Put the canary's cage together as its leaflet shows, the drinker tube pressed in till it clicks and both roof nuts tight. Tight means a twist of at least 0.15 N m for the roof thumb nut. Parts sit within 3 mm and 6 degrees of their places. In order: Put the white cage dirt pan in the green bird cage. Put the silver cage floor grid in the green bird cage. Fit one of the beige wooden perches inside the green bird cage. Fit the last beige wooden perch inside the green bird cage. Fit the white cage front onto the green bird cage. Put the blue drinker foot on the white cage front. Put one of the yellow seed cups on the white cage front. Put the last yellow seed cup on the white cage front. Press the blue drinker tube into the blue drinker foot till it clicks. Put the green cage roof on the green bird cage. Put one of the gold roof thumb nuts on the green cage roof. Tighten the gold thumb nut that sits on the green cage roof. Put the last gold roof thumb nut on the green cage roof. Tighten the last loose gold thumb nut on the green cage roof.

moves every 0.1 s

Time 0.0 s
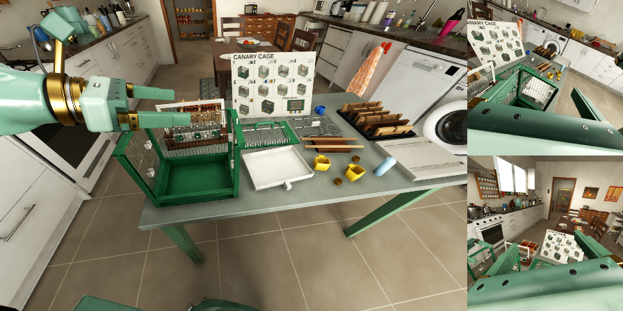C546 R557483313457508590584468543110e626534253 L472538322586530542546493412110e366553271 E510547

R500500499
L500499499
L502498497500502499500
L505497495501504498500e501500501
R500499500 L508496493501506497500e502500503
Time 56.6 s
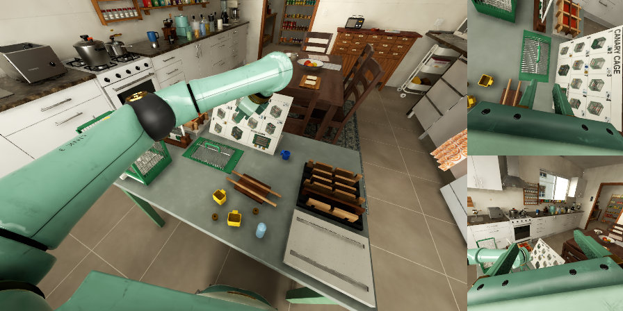C547 R560484328457508590584468543110e625534257 L502579375467583544554478581031e455543320 E510547

B506481500
B503491500
hold
hold
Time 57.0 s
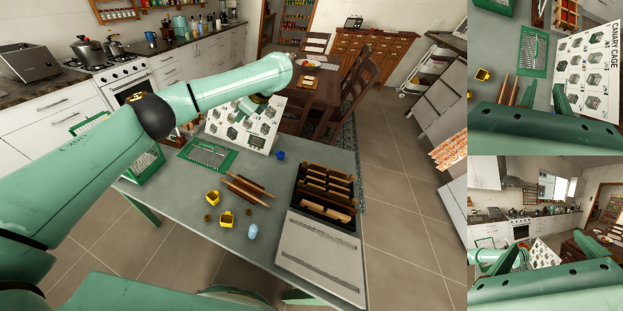C546 R560484328457508590584468544110e626534257 L502579375467583544554478581031e455543320 E510547

hold
hold
hold
hold
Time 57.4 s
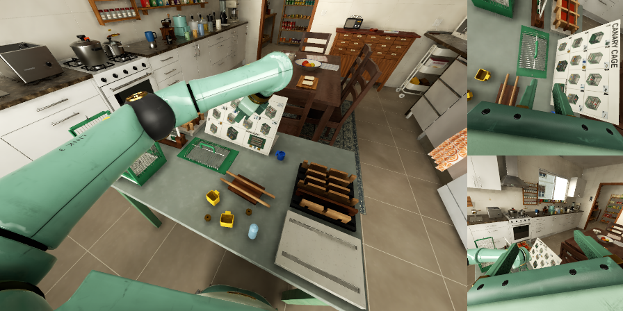C546 R560484328457508590584468543110e626534257 L502579375467583544554478581031e455543320 E510547

L499511495
L499525490
L498541486
L497551482
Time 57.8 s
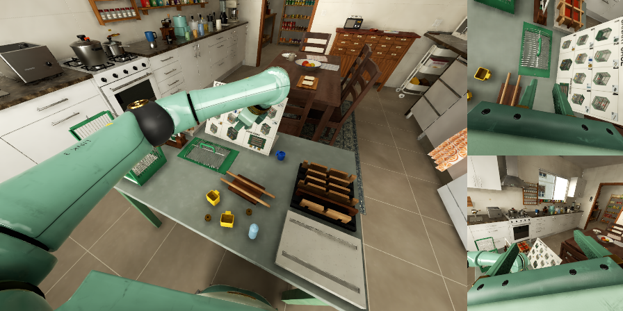C546 R560484328457508590584468543110e626534257 L502588371467583545554478581031e453548320 E510547

L497557480
L498558479501500501500
L498559478
L498557479
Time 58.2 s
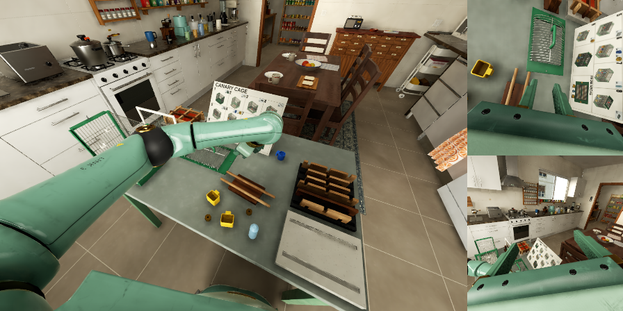C546 R560484328457508590584468543110e626534257 L501612363466583545554477581031e450562318 E510547

L498550481
L498542484
L499530488
L499520493
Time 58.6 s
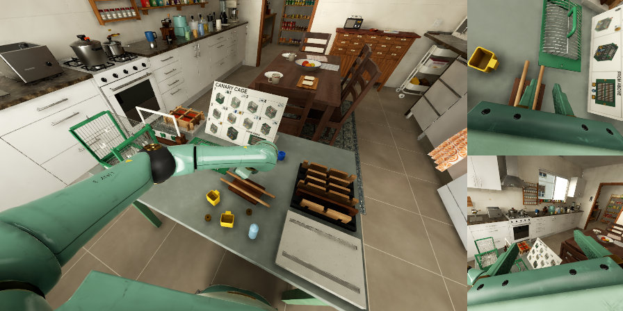C546 R560484328457508590584468543110e626534257 L500631356466583545554477581031e450572314 E510547

L500509496
L500503498
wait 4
L500499500
hold
hold
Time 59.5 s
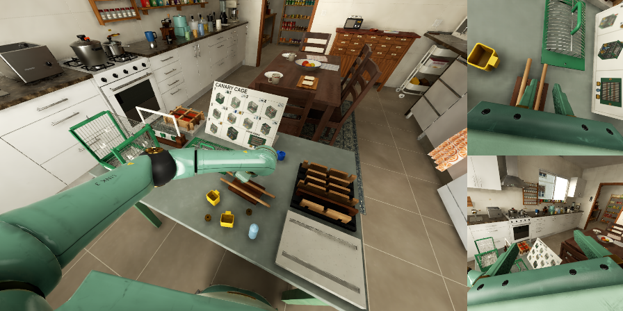C546 R560484328457508590584468543110e626534257 L500633355467583545554477581031e450573313 E510547

L498510503500501500503
L496521507500501500496
L494528510500501501500
L493529511
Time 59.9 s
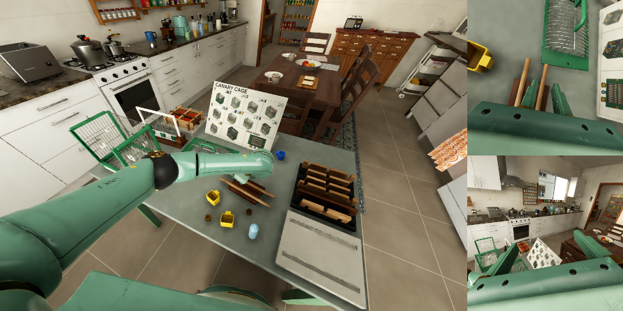C546 R560484328457508590584468543110e626534257 L499640358466583545555478581027e451575312 E510547

L493525510
L493520509
L494515508
L495511507
